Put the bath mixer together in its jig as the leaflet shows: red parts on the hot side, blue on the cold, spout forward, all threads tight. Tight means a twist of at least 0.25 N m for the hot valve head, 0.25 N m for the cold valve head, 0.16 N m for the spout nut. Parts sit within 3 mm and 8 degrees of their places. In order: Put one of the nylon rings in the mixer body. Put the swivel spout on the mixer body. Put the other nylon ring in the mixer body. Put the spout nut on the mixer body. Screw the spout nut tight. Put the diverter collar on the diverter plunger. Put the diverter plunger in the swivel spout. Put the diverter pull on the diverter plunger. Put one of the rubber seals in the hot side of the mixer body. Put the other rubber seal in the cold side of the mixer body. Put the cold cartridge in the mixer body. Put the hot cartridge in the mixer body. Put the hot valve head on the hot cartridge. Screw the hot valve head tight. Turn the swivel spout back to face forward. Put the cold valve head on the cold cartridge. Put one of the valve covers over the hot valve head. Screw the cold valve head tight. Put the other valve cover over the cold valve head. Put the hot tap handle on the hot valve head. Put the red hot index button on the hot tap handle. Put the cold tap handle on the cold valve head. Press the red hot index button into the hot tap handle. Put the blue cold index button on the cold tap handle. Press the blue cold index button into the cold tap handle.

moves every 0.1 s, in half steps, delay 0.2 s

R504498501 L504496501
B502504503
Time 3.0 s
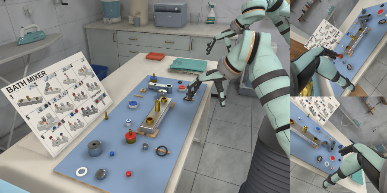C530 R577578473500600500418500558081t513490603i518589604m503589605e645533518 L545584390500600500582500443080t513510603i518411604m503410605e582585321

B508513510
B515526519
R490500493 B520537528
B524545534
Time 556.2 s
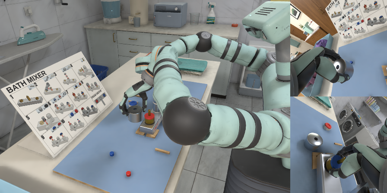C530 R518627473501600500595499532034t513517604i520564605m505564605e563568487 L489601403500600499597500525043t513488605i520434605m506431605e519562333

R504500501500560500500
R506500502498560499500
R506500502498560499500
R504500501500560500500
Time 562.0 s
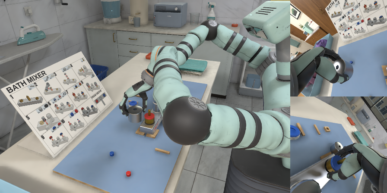C530 R518627472500600501496499600050t512508605i520571606m505571605e570557493 L489600403500600500597500525043t511488604i519434605m505431605e519562333

R504496501498406501500
R504496501498406499500
R504498501498406499500
R502498501498406499500
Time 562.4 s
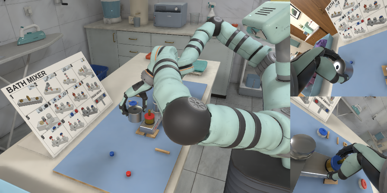C530 R518627472500600501429500570050t512508605i520571606m505571605e580556507 L489601403500600499597500525043t512488604i519434605m505431605e519562333

R501498502498406499500
R501498504498406499500
R501496504496410501500
R501496504496446501500
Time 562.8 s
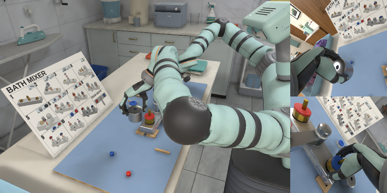C530 R519627472500600501400500504050t512508605i520571606m505571605e591560520 L489601403500600499597500525043t512488604i519434605m505431605e519562333

R499496502498484501500
R500498500
hold
hold
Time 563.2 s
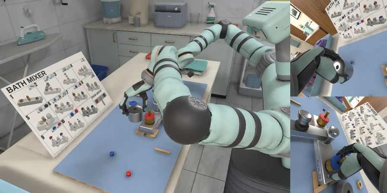C530 R519627472499600500404499471050t512508605i520571606m505571605e597563525 L489601403500600499597500525043t512488604i519434605m505431605e519562333

hold
R502500501
R504500501
hold
hold
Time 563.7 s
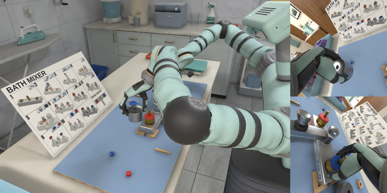C530 R519627473500600500404500471050t512508605i520571606m505571605e597564525 L489601403500600499597500525043t512488604i519434605m505431605e519562333

Lt502484498
hold
Rt500505500i500496500m500495500
hold
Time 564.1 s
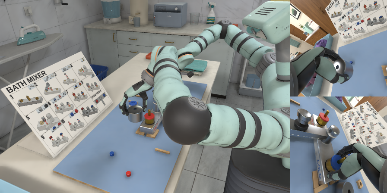C530 R519627473500600500404500471050t512508605i520571606m505571605e597564525 L489601403500600499597500525043t512488604i519434605m505431605e519562333

Ri500496500m500495500
Rt500504500i500495500m500495500
Rt500504500i500495500m500495500
Rt500504500i500499500m501500500
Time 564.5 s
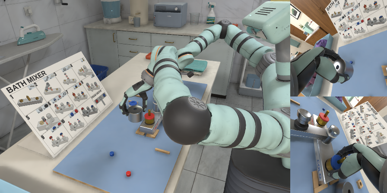C530 R519627473500600500404500471041t513512605i520566606m505566605e597564525 L489601403500600499597500525043t512488604i519434605m505431605e519562333

Rt500501500m500501500
Rt501507499i500496499m500496499
Rt501513498i499491499m499491498
Rt501518496i499488498m500489497
hold
Rt502519495i499488498m500489497
R502496499500514500500
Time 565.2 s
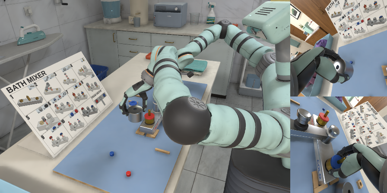C530 R519628473500600500404500471034t512516605i520564605m505563605e597564525 L489601403500600499597500525043t512488604i519434605m505431605e519562333

R502498499500540500500
R502498499500556500500i499489498
R502498499500562500500
R502498499500564500500
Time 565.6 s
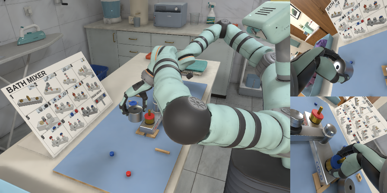C530 R519628473500600500400500491034t512516604i520563606m505563605e596563524 L489600403500600499597500525043t512488604i519434605m505431605e519562333

R502498499500564500500
R502498499502564501500
R502496499502564499500
R502496499501564498500
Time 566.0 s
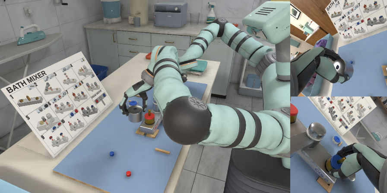C530 R519628473499600499408500538034t512516604i521563606m505563605e589560518 L489601403500600499597500525043t512488604i519434605m505431605e519562333

R502496499500564500500
R502496499502564501500
R502496499502562501500
R500498500500562500500t504520496
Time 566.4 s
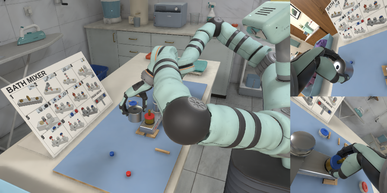C530 R519628473500600500436500577034t512516604i521563605m505562605e581557509 L489601403500600499597500525043t512488604i519434605m505431605e519562333

R500498500500564500500
R501498498500564500500
R501498498501562498500
R500498500501562498500
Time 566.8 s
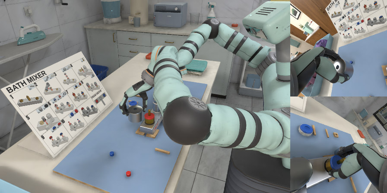C530 R519628473500600500486500599034t512515605i521562605m505562605e572557497 L489600403500600499597500525043t512488604i519434605m505431605e519562333

R500498500500564500500
R500498500499564502500
R500498500500562500500
R500498500500562500500
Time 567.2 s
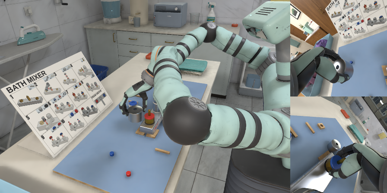C530 R519628473500600500528500596034t512515605i521562605m505562605e569559492 L489601403500600499597500525043t512488604i519434605m505431605e519562333

R499498502500564500500
R499500502500564500500
R499500502500562500500
R501498502500562500500t506520495i498490498
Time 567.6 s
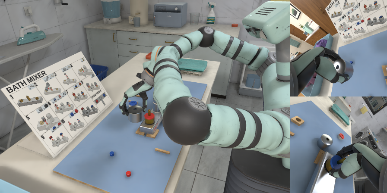C530 R518628473501600500569499572034t511516605i521563605m505562605e565562487 L489601403500600499597500525043t512488604i519434605m505431605e519562333

R501498502499564502500
R501498502499564502500
R501498504500564500500
R501498504500564500500
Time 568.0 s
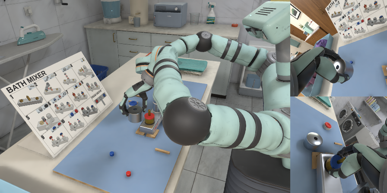C530 R518628473500600500597500526034t513516605i520563605m505562605e563569487 L489601403500600499597500525043t512488604i519434605m505431605e519562333

R503500505500562500500
R503500505499562502500e506542535
R503500505499564502500
R505500506498564501500
